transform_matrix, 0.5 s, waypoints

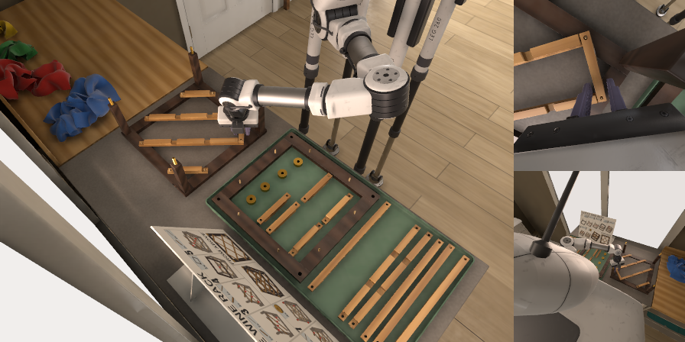R 579 -50 46, -18 -17 -97, -69 72 0, 27. Base. Camera 1024 527 934, -35 -41 -84, -72 70 -4
matrix: -0.698 -0.692 -0.183 0.579 -0.670 0.722 -0.172 -0.050 0.251 0.003 -0.968 0.046; gripper: 0.027
base: 0.000 0.000 0.000

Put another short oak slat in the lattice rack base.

matrix: -0.861 -0.458 -0.223 0.625 -0.443 0.889 -0.114 0.039 0.250 0.001 -0.968 0.084; gripper: 0.030
